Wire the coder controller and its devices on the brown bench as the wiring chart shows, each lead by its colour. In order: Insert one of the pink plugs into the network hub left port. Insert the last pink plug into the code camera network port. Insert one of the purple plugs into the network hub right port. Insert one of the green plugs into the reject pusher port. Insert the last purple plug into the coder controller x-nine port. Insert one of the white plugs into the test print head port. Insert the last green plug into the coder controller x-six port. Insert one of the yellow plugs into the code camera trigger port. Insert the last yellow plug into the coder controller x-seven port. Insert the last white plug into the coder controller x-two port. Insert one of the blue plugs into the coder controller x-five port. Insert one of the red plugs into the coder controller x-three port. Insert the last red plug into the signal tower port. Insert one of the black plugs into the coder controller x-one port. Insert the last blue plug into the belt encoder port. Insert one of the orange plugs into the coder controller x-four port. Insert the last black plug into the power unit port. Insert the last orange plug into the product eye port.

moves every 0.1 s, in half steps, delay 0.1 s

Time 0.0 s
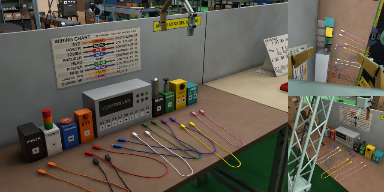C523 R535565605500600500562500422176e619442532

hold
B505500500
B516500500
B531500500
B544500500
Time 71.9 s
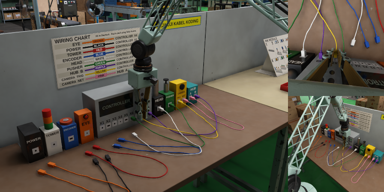C523 R492660574497600504421500438015e554482528

R494500507
R493500509
R493500509
R491500510
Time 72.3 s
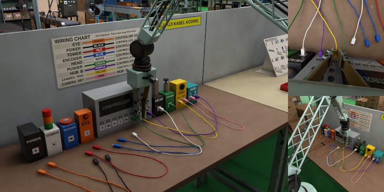C523 R491660575497600504421500438015e554484529

R491500510
R490500513
R489500515
hold
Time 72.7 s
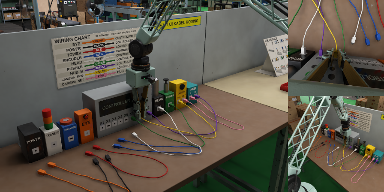C523 R490660576497600503421500438015e554485530

R493500509
hold
hold
R495500504
R498500501503500501515
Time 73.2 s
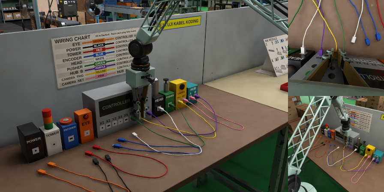C523 R490660576497600503422500438015e554485530

R500500500503500501508
hold
hold
R500496500
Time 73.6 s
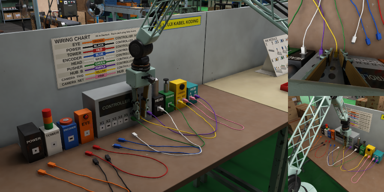C523 R490660577497600504421500438024e554484530

R503478497
R501460487500502500504
R491456454500504500500
R478468422499506498500
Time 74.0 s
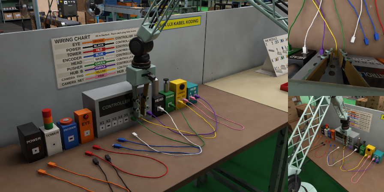C523 R490655575496600504421500439023e555481528

R471486404499506498500
R469500405499504498500
R477514429499504498500
R487520458498506501500
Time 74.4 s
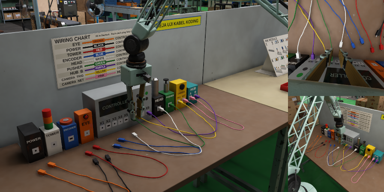C523 R484652557497600505419500442027e552476516

R495518483
R498510496
hold
hold
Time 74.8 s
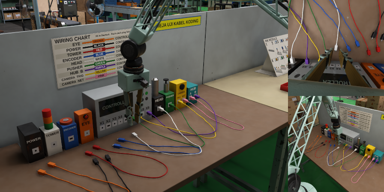C523 R483655551497600505417500444027e549477513

hold
hold
R505522491
R513546484
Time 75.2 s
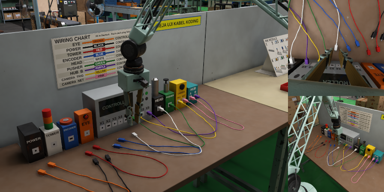C523 R483655552497600504417500444027e549478514

R511564485
R511562489
R504546494
R501530497500498500500
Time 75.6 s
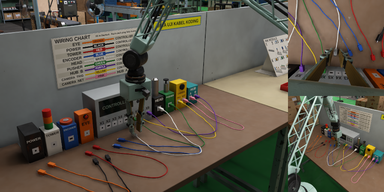C523 R485666549497600504417500444027e545484515

R500514500
hold
hold
R500500500500500500473
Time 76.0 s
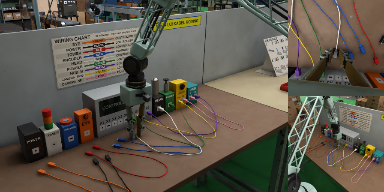C523 R485671548497600504418500443027e543487516

hold
hold
hold
hold
hold
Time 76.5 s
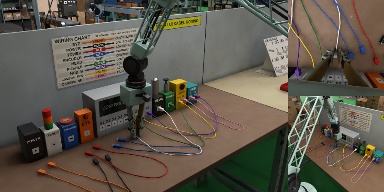C523 R485671548497600504418500443015e543487516

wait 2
R500478500
R500452500
R490420498500498500500
R474410496500496500500
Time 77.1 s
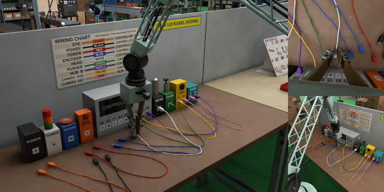C523 R485666548497600504418500443015e545483514

R442428490499496498500
R413460484499494498500
R402498483
R411522485500496500500
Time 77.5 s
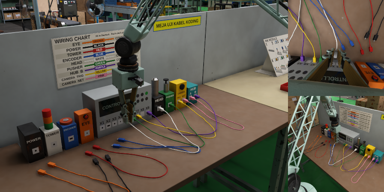C523 R474651547497600504420500440015e547478509

R439538493502496504500
R468544501
R485532506500498506500
R491520510
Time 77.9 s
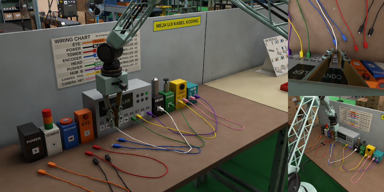C523 R460657545499600504421502439015e538489508

R495508509
R496502506
R495502504
hold
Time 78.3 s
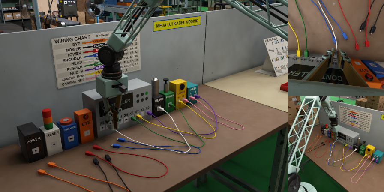C523 R459659547497600504421500438015e537491509

hold
hold
R498500501
R497502503
R494502507
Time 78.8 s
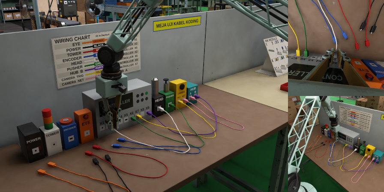C523 R459660547497600504421500438015e537491509

R493502509
R493500509
R494500507
R494500507
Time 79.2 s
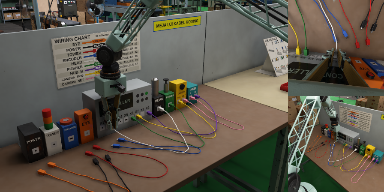C523 R457660548497600504421500438015e536493510

R491500510
R490500513
R488500514
R489500511
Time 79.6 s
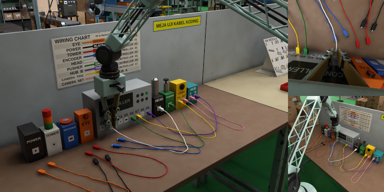C523 R457660549498600503421500438015e536494511

R491500510
hold
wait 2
R495500504
R498500501503500503515
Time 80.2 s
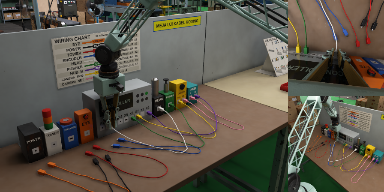C523 R456660550498600503422500438015e536495512

R498500501503500501508
hold
hold
R502498499
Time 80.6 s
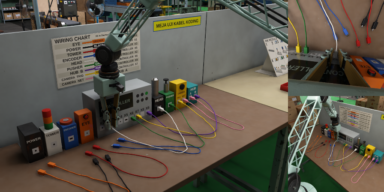C523 R456660550497600504421500438023e536494511

R501488497501496502500
R504476494501490502504
R512460488500480500500
R524458479499470498500
